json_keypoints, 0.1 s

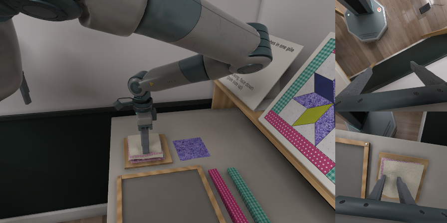R 416 -258 51, -2 -1 -100, 94 34 -3, 37. L 443 277 193, 0 0 -100, 0 100 0, 128. Base. Camera -222 -438 598, 85 13 -51, 15 -99 1
{"right": {"points": [419.0, -256.8, 170.6, 389.2, -267.7, 51.4, 443.1, -248.1, 49.9]}, "left": {"points": [443.1, 276.6, 313.4, 442.9, 350.6, 193.3, 442.9, 202.6, 193.4]}, "base": [0.0, 0.0, 0.000]}

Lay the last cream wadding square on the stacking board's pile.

{"right": {"points": [418.2, -257.0, 170.8, 385.8, -268.8, 51.8, 444.4, -247.5, 50.0]}, "left": {"points": [442.8, 276.7, 313.4, 442.8, 350.7, 193.4, 442.8, 202.7, 193.4]}}
